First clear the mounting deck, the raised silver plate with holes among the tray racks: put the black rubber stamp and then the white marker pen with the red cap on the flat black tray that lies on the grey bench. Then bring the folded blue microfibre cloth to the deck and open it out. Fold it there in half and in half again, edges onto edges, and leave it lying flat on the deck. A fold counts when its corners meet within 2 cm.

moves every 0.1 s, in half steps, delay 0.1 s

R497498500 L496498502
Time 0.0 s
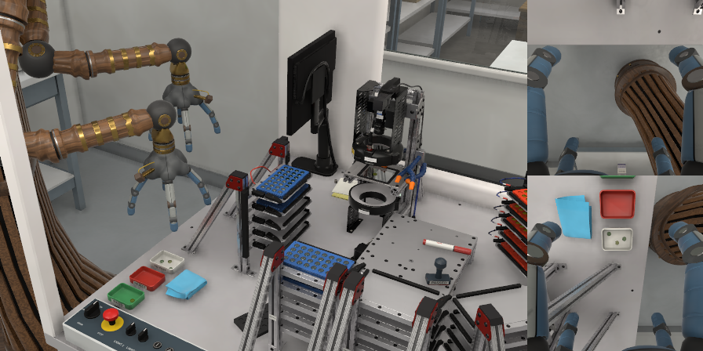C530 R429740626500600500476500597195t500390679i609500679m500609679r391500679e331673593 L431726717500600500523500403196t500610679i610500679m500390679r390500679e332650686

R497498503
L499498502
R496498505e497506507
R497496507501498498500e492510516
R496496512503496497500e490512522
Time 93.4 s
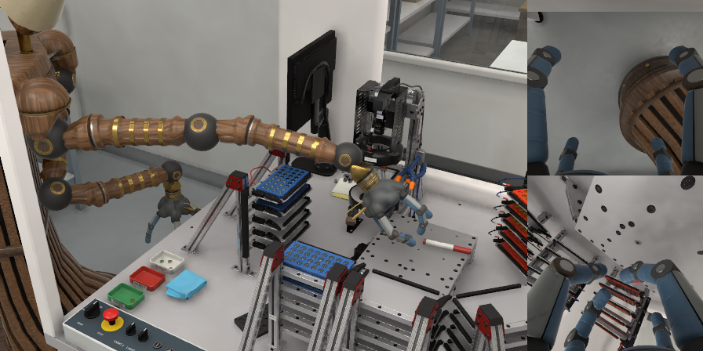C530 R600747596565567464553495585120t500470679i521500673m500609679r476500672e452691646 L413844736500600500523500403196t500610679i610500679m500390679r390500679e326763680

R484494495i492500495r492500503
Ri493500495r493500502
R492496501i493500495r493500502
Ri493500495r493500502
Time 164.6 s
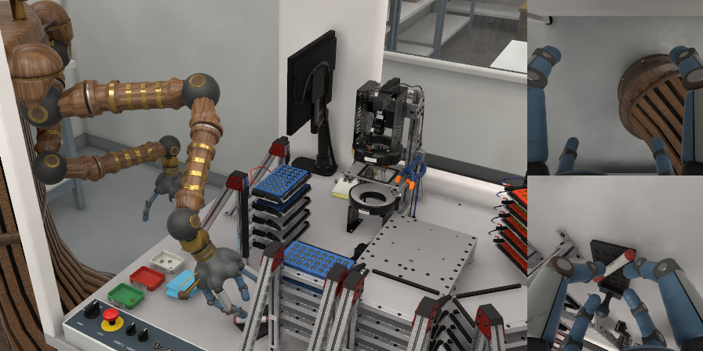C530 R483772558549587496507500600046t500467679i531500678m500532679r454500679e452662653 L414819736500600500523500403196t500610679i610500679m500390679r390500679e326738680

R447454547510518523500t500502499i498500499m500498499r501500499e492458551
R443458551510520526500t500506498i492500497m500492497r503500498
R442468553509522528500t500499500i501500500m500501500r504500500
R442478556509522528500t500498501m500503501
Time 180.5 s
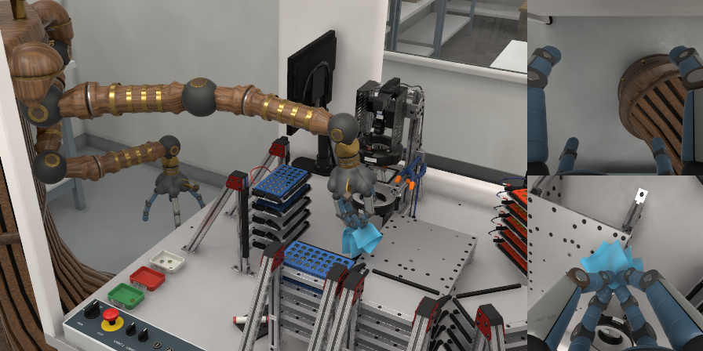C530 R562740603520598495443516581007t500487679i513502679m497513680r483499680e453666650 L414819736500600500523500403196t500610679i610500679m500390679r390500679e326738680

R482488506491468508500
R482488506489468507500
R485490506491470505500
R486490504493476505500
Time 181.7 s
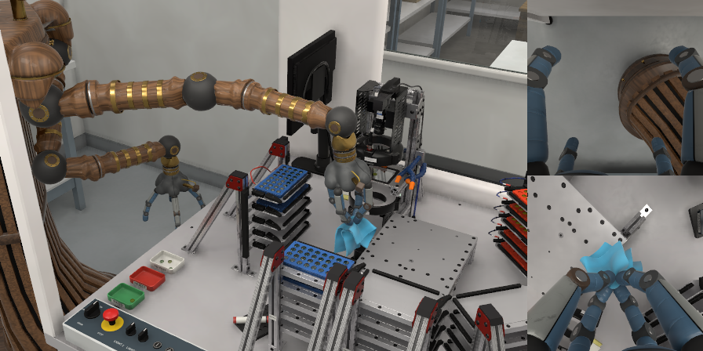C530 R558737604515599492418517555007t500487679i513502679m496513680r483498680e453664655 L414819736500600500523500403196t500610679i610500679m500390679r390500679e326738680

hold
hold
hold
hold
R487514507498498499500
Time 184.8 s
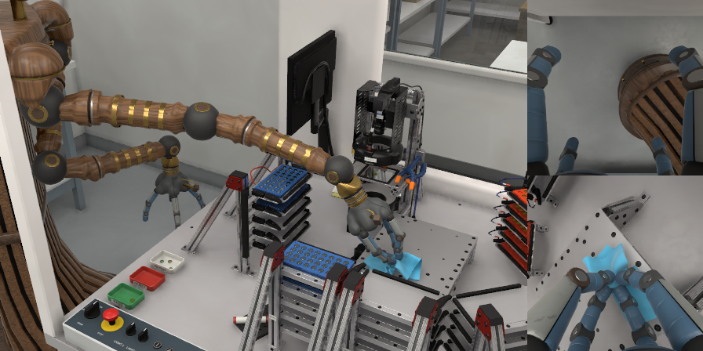C530 R586759588554579472433561543006t500486679i513501679m496512679r483498680e452684649 L414819736500600500523500403196t500610679i610500679m500390679r390500679e326738680

hold
hold
hold
hold
R488496506502500504500
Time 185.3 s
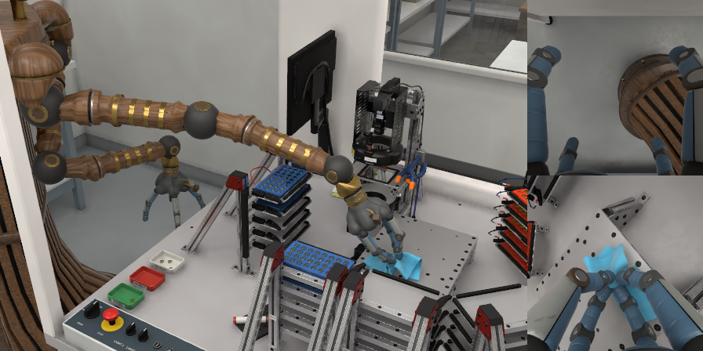C530 R585758588554579471434561543006t500486679i513501679m496512679r483498680e452684651 L414819736500600500523500403196t500610679i610500679m500390679r390500679e326738680

R482494509505500507500
R480492509505500507500
R477494510504500508500
R478496511504500508500
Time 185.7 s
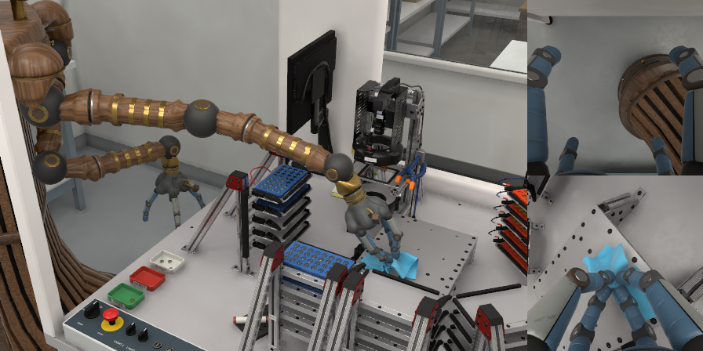C530 R583758589551582474431558544006t500486679i513502679m496512679r483498680e453682651 L414819736500600500523500403196t500610679i610500679m500390679r390500679e326738680

R480496509504500508500
R480496509504500508500
R481494508504500508500
hold
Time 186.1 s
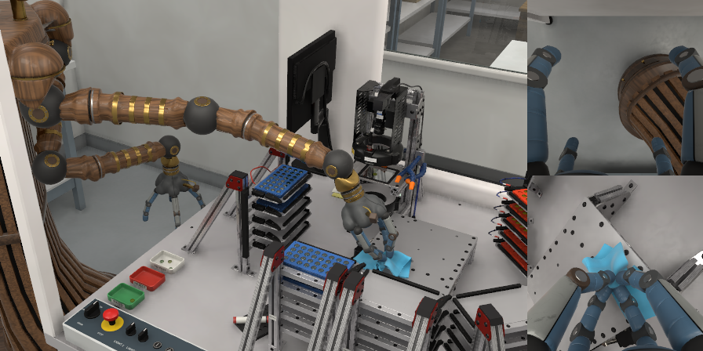C530 R579758591546585476428552546006t500487679i513502679m496513679r483498680e453681652 L414819736500600500523500403196t500610679i610500679m500390679r390500679e326738680

hold
hold
R495496503
hold
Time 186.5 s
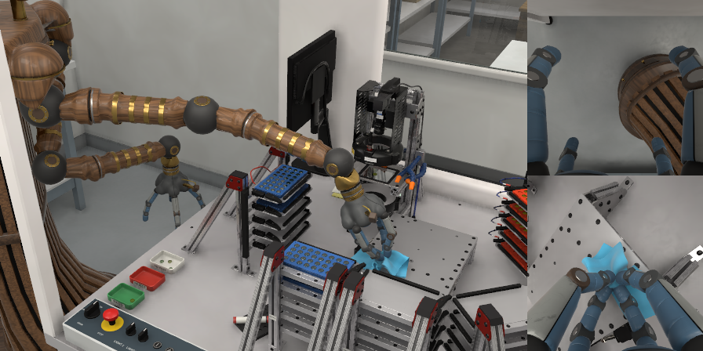C530 R578758591544587477427550547006t500487679i513502679m496513679r483498680e453680652 L414819736500600500523500403196t500610679i610500679m500390679r390500679e326738680

hold
hold
R494502501t500523484i467498475m504467475r536502475
R494506501t500511492i482498487m504482487r521502486
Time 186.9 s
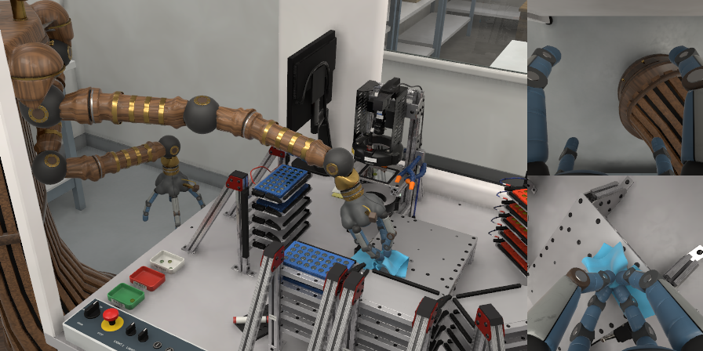C530 R578758591544587477427550547007t500487679i513502679m496513679r483498680e453680652 L414819736500600500523500403196t500610679i610500679m500390679r390500679e326738680

R496504502t500496498i503498497m504503497r501502496
Rt500489500i511498500m504512500r493502499
Rt500489501i512498501m504513501r492502500
Rt500491501i511499501m502511501r493502500
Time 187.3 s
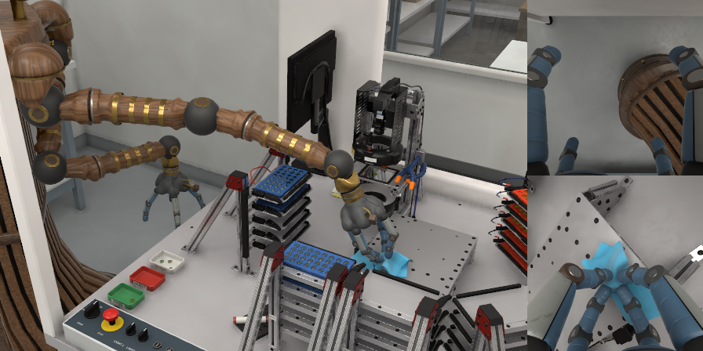C530 R578760591544587477427550547021t500479678i519500678m499519678r479499678e453681651 L414819736500600500523500403196t500610679i610500679m500390679r390500679e326738680

Rt500497500i504500500m500504500r497501500
R496492502t500501500
R496480502i499500500m500499500r501500500
R494466501
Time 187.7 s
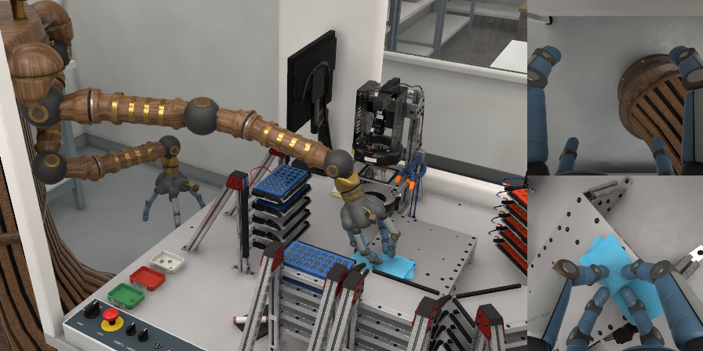C530 R578759591544587477427550547032t500474679i526500678m500526678r474500678e453681651 L414819736500600500523500403196t500610679i610500679m500390679r390500679e326738680

R495454503
R493450502
R494456501
R494468501
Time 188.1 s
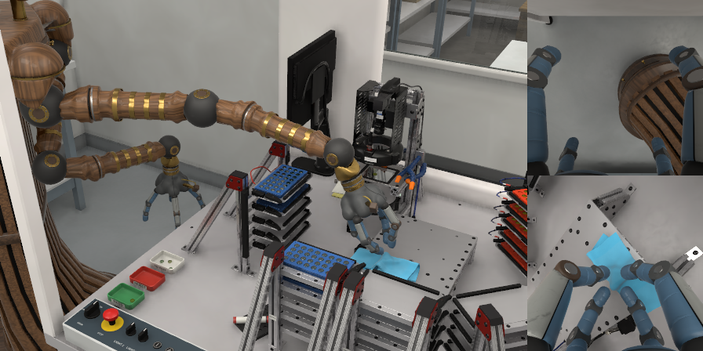C530 R578750591544587477427550547030t500475679i525500678m500525678r475500678e453676654 L414819736500600500523500403196t500610679i610500679m500390679r390500679e326738680

R496482502
hold
hold
hold
R494496501t500492498i497500500m500494500r503500500
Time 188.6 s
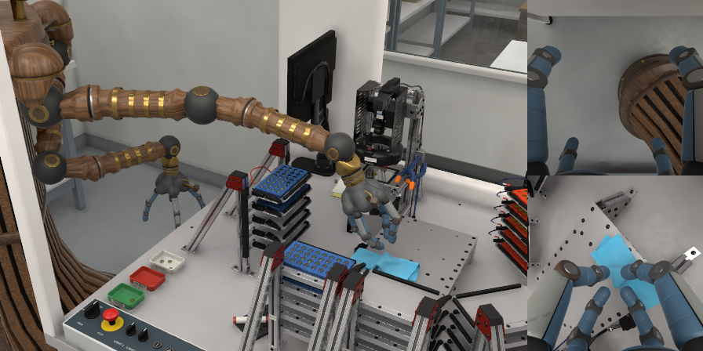C530 R578747592544587477427550547030t500475679i525500678m500525678r475500678e453674654 L414819736500600500523500403196t500610679i610500679m500390679r390500679e326738680

Rm500487493
Rt500489499m500487493
Rt500485502m500487493
Rt500486502m500488492
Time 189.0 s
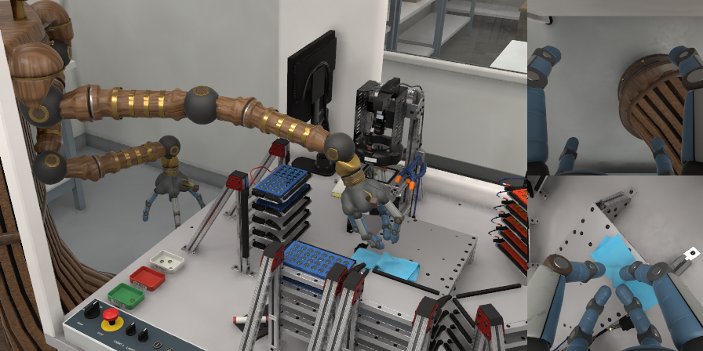C530 R578747591544587477427550547029t500465677i523500678m500513673r478500678e453674654 L414819736500600500523500403196t500610679i610500679m500390679r390500679e326738680

R496496502m500488491
Rm500488491
Rm500489490
Rm500489490
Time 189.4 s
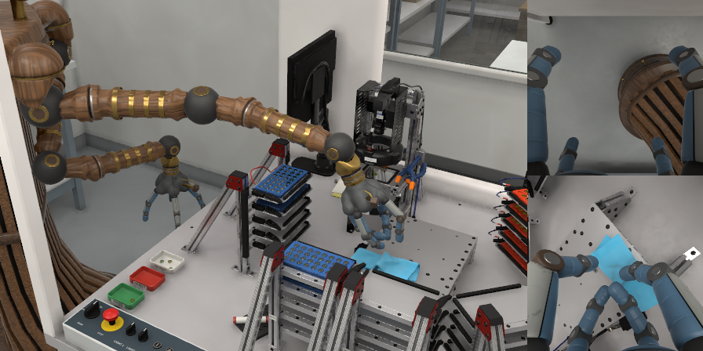C530 R578747591544587477427550547027t500453679i522500678m500500664r478500678e453674654 L414819736500600500523500403196t500610679i610500679m500390679r390500679e326738680

Rm500490490
Rm500490490
Rm500491489
R494498501m500491489
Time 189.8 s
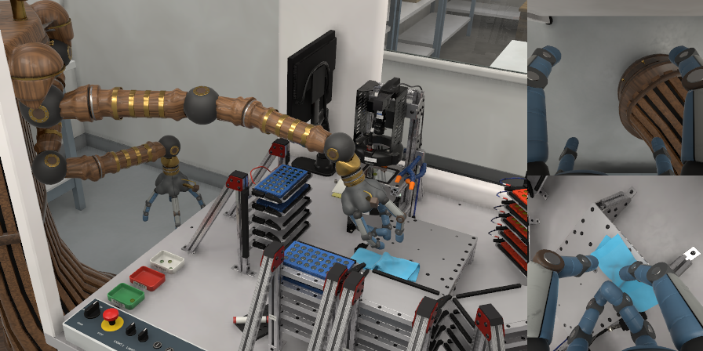C530 R578747591544587477427550547013t500453679i522500678m500485650r478500678e453674654 L414819736500600500523500403196t500610679i610500679m500390679r390500679e326738680

R493516499495500496500m500492489
R491532495491500492500m500493488
R490538497489502491500m500494489
R490534497491502492500m500496491
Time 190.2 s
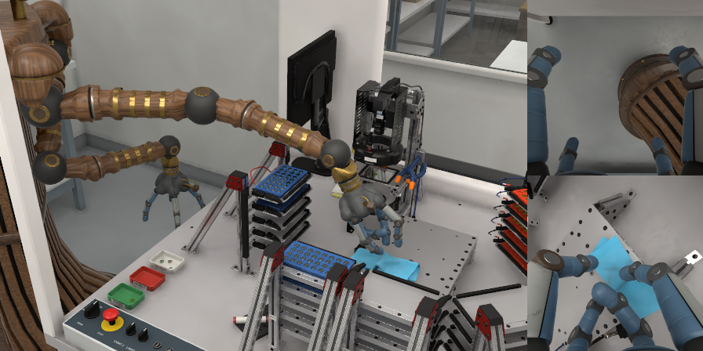C530 R577751591546585474428553545004t500453679i522500678m500477637r478500678e453676658 L414819736500600500523500403196t500610679i610500679m500390679r390500679e326738680

R493526499m500498493
R494516498m500499494
R494514501m500500495
R496516502m500500495
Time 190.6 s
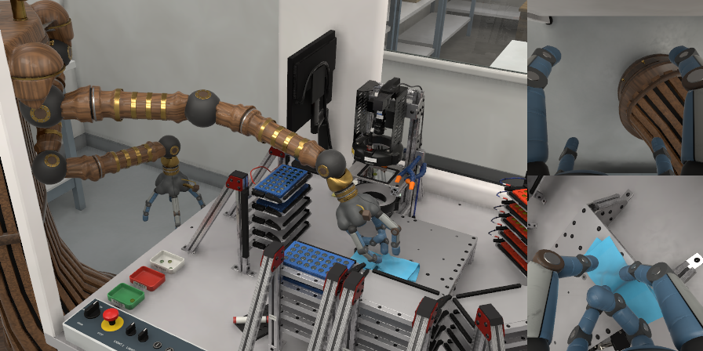C530 R577757589549582470430557543001t500453679i522500678m500473627r478500678e452679662 L414819736500600500523500403196t500610679i610500679m500390679r390500679e326738680

R497516503m500500495
R496514502m500500495
R496514502m500500495
R496512502m500501495
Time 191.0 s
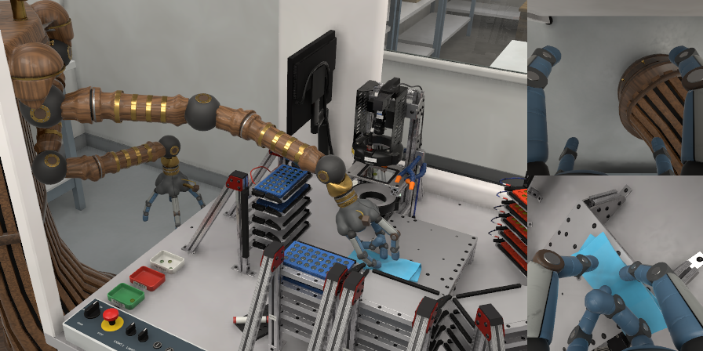C530 R577762590549582470430557543001t500453679i522500678m500473620r478500678e452682661 L414819736500600500523500403196t500610679i610500679m500390679r390500679e326738680

R496506502m500501496
Rm500501496
hold
hold
R497500500
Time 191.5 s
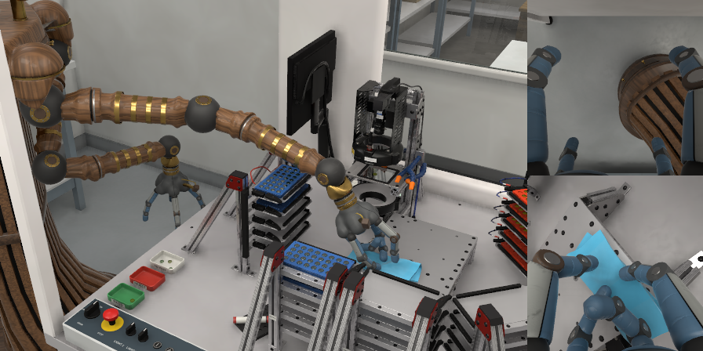C530 R577764590549582470430557543002t500453679i522499678m500474614r478500678e452683660 L414819736500600500523500403196t500610679i610500679m500390679r390500679e326738680

R497502500
hold
R494498501r499500501
hold
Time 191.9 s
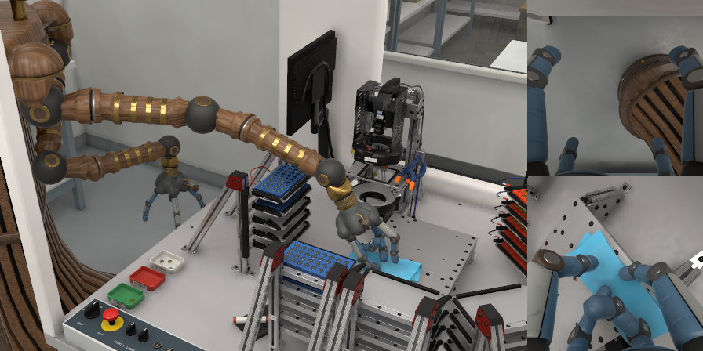C530 R577764590549582470430557543002t500453679i522499678m500474614r478500678e452684660 L414819736500600500523500403196t500610679i610500679m500390679r390500679e326738680

hold
Ri494501500r506501500
Ri487501493r513501493
Ri487501493r513501493
Ri487501492r513501492
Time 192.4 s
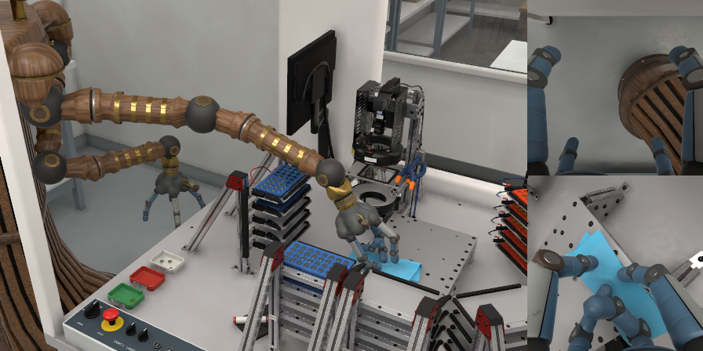C530 R577764590549582470430557543002t500453679i516499677m500474614r484499677e452684660 L414819736500600500523500403196t500610679i610500679m500390679r390500679e326738680

Ri488501492r513500492
Ri488500492r512500492
Ri488500492r512500492
hold
Rr512500492
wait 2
R496488502
R494478501
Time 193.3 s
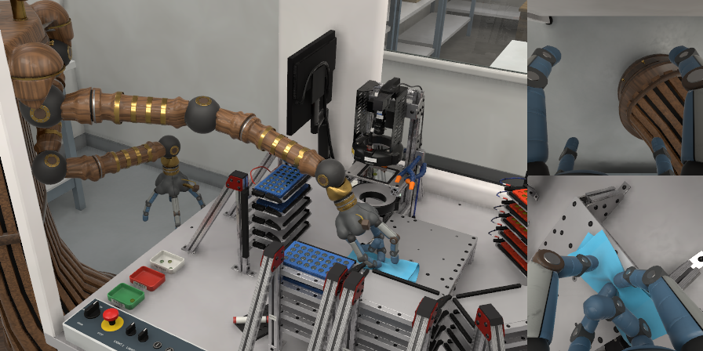C530 R577765590549582470430557543002t500453679i511500673m500474614r489500673e452684660 L414819736500600500523500403196t500610679i610500679m500390679r390500679e326738680

R496474499i488500492
R496476499
R493474497
R489470494
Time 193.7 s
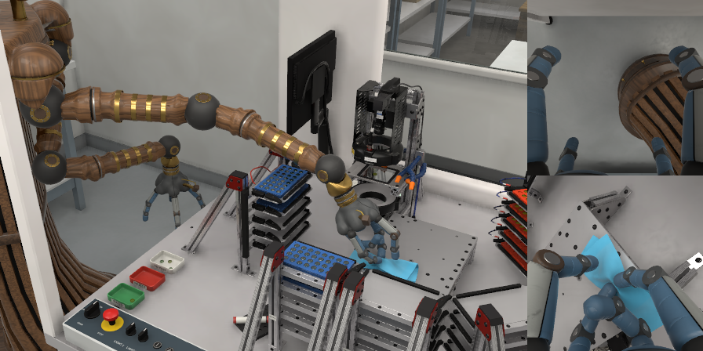C530 R576760589549582470430557543002t500453679i511500673m500474614r489500673e452681661 L414819736500600500523500403196t500610679i610500679m500390679r390500679e326738680

R486468491
R486472491
R491482495
hold
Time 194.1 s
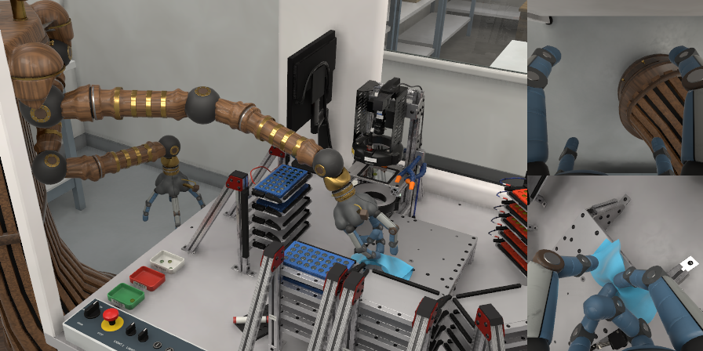C530 R575755587549582471430557543002t500453679i511500673m500474614r489500673e452677663 L414819736500600500523500403196t500610679i610500679m500390679r390500679e326738680

hold
hold
hold
hold
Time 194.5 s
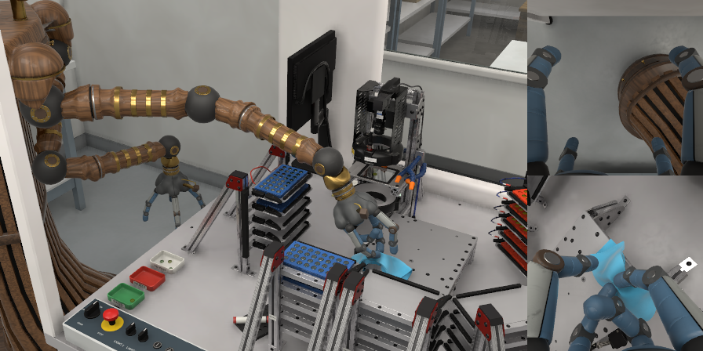C530 R574754587549582470430557543002t500453679i511500673m500474614r489500673e452677663 L414819736500600500523500403196t500610679i610500679m500390679r390500679e326738680

R497504503
R497516503
R497522500
R499520502
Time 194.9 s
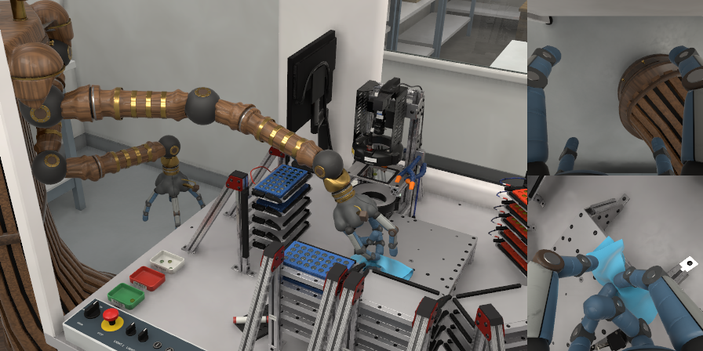C530 R574757587549582470430557543002t500453679i511500673m500474614r489500673e452678663 L414819736500600500523500403196t500610679i610500679m500390679r390500679e326738680

R499518502
R497516503
R496508502
hold
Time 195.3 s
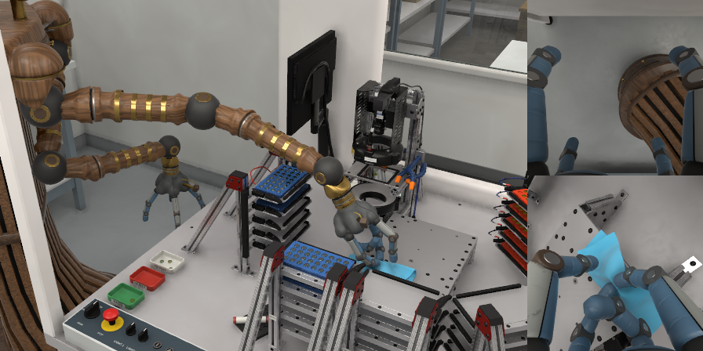C530 R575761587549582470430557543002t500453679i511500673m500474614r489500673e452681661 L414819736500600500523500403196t500610679i610500679m500390679r390500679e326738680

hold
Ri494500499r506500499
hold
Ri494500499r506500499
Ri494500499r506500499
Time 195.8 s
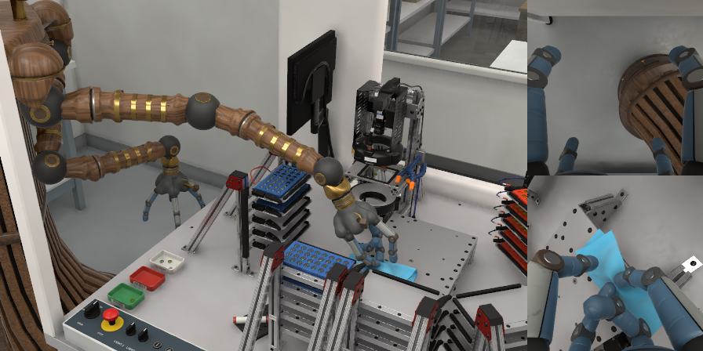C530 R575762587549582470430557543002t500453679i511500675m500474614r489500676e452681661 L414819736500600500523500403196t500610679i610500679m500390679r390500679e326738680

Rr506500499
Ri495500499r504500500
Ri496500500r502500501
Ri497500500r501500501
Ri498501501
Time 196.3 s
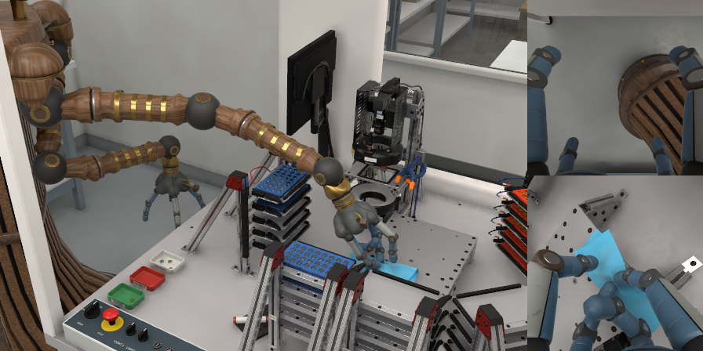C530 R575762587549582470430557543002t500453679i511499678m500474614r489500678e452681661 L414819736500600500523500403196t500610679i610500679m500390679r390500679e326738680

hold
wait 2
Ri499500499
R499496502
hold
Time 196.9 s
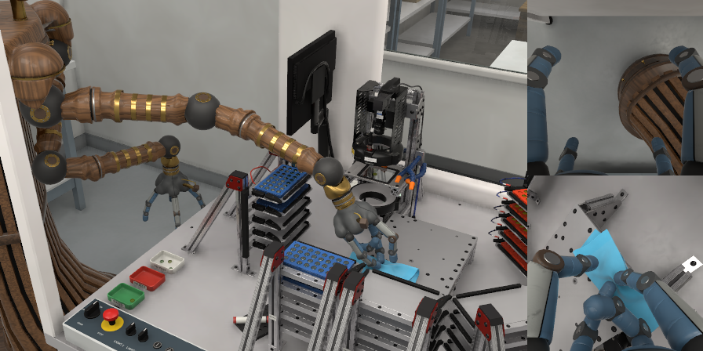C530 R575762587549582470430557543002t500453679i511500680m500474614r488500680e452681661 L414819736500600500523500403196t500610679i610500679m500390679r390500679e326738680

hold
hold
Ri491500494r508500495
Ri486500492r514500492
hold
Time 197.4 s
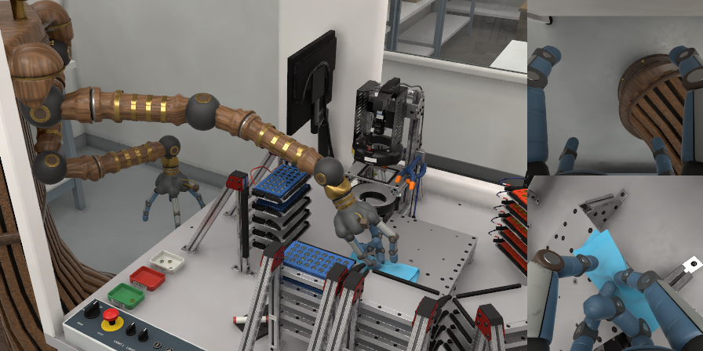C530 R575762587549582470430557543002t500453679i511500679m500474614r489500679e452682661 L414819736500600500523500403196t500610679i610500679m500390679r390500679e326738680

Ri487500492r513500492
Ri487500492
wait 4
R494488501
R496480499
R496476499
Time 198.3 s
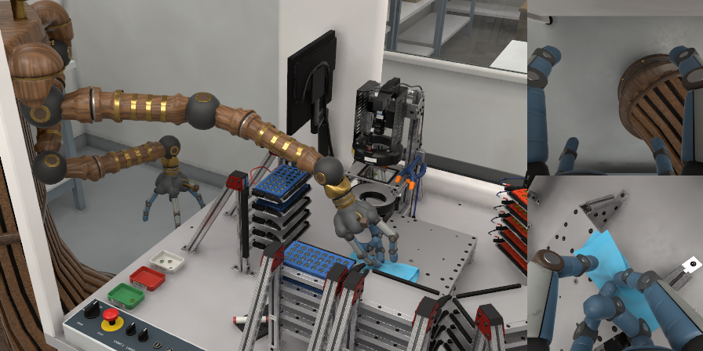C530 R575761587549582470430557543002t500453679i510500679m500474614r490500679e452681661 L414819736500600500523500403196t500610679i610500679m500390679r390500679e326738680

R493478499
R494480501
R496482502
R497486500
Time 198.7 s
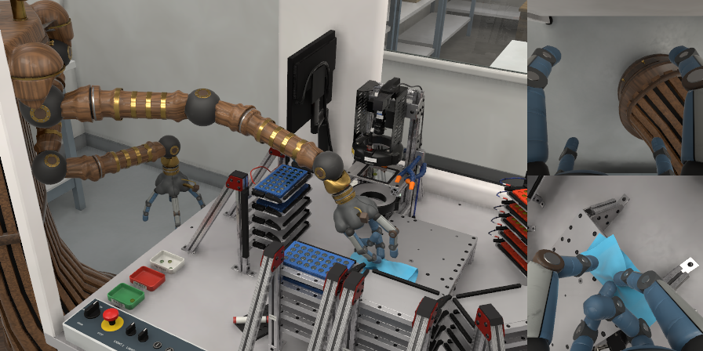C530 R575757586549582470430557543002t500453679i510500679m500474614r490500679e453679662 L414819736500600500523500403196t500610679i610500679m500390679r390500679e326738680

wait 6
R496496502
hold
hold
hold
hold
hold
R497488503495500503500
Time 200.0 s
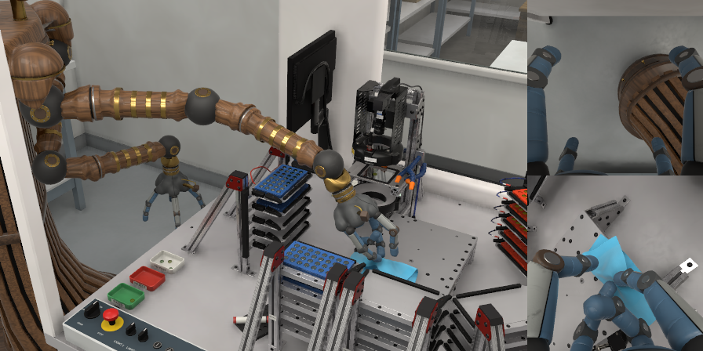C530 R575756586549582470430557543002t500453679i510500679m500474614r490500679e453678662 L414819736500600500523500403196t500610679i610500679m500390679r390500679e326738680

R499478507491500505500
R500474510488500506500
R498476509487500507500
R500478510488500508500
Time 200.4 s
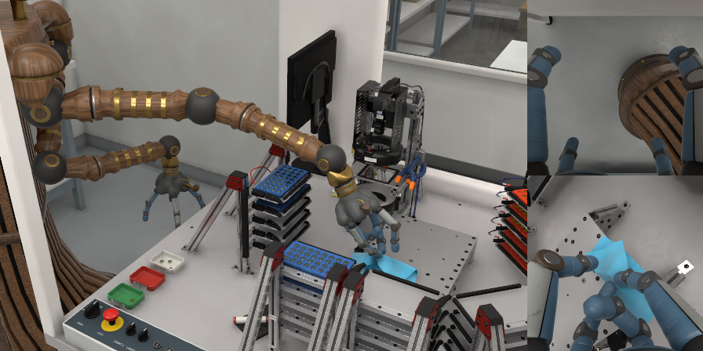C530 R575752587546582466428557540002t500453679i510500679m500474614r490500679e452678663 L414819736500600500523500403196t500610679i610500679m500390679r390500679e326738680

R501478511489500507500
R505480517488500506500
R507480523488500506500
R507480523489500507500r513500492
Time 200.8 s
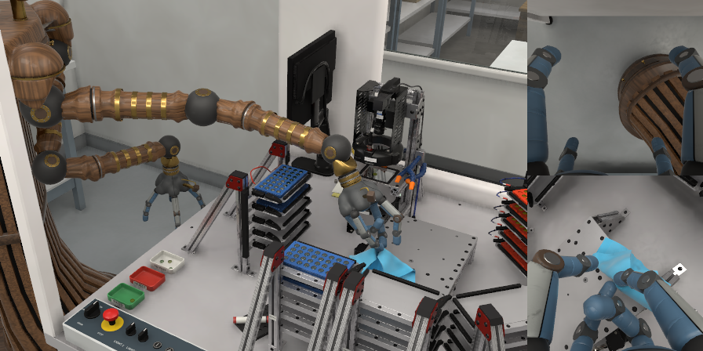C530 R576748589542581458425557535002t500453679i510500679m500474614r490500679e452680664 L414819736500600500523500403196t500610679i610500679m500390679r390500679e326738680

R505484519491500505500
R501492511495500503500
R498496506
hold
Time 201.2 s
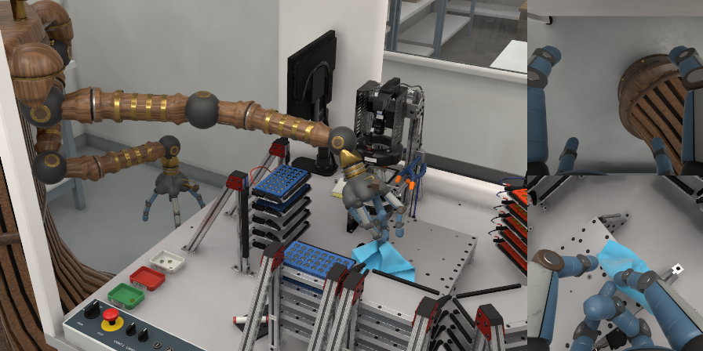C530 R578746593539579453423556531002t500453679i510500679m500474614r490500679e452681662 L414819736500600500523500403196t500610679i610500679m500390679r390500679e326738680

hold
hold
hold
hold
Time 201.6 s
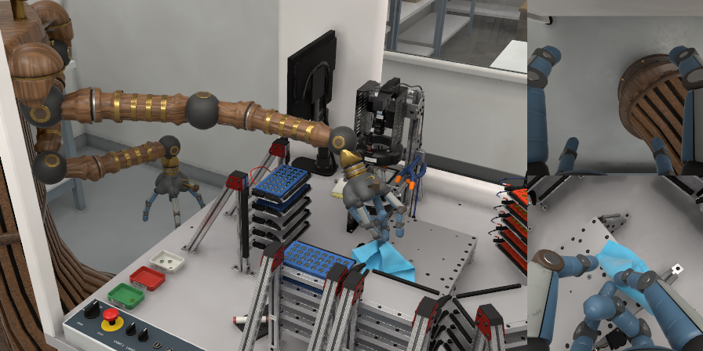C530 R578746593538580453423555531002t500453679i510500679m500474614r490500679e452681661 L414819736500600500523500403196t500610679i610500679m500390679r390500679e326738680

hold
hold
hold
hold
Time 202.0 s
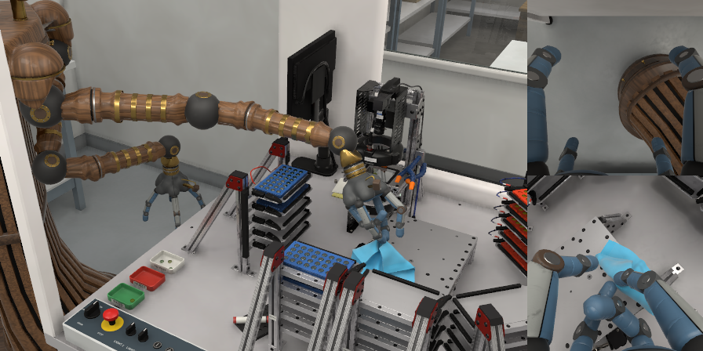C530 R578746593538580453423555531002t500453679i510500679m500474614r490500679e452681661 L414819736500600500523500403196t500610679i610500679m500390679r390500679e326738680

hold
R500500513504500495500
R507506526509500492500
R510510532512500489500
R510514532512500489500
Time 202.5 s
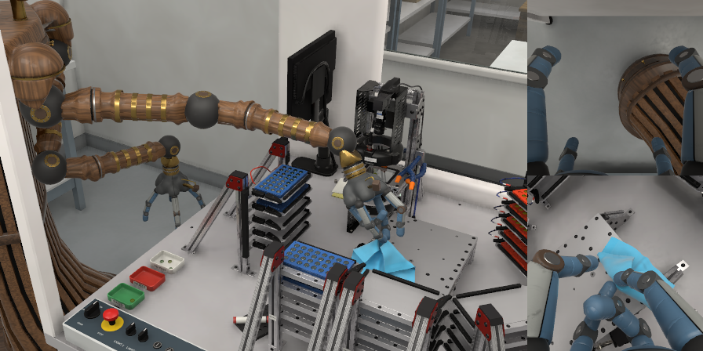C530 R579747595540580455424556532002t500453679i510500679m500474614r490500679e452681663 L414819736500600500523500403196t500610679i610500679m500390679r390500679e326738680

R509520530512500489500
R510526529512500489500
R510528526510498490500
R508528525509498492500
